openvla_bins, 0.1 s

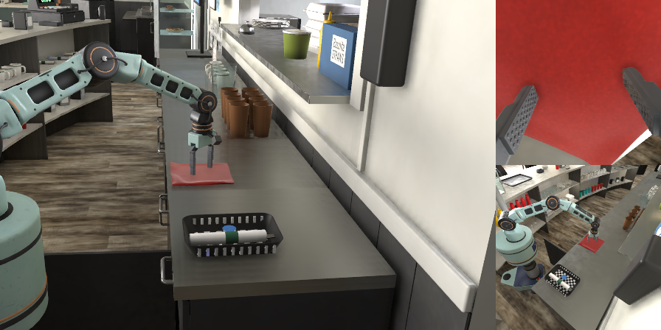R -156 9 1770, -4 94 34, -57 26 -78, 79. Camera 642, 4 -94 -34

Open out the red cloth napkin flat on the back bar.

120 123 134 124 150 133 159
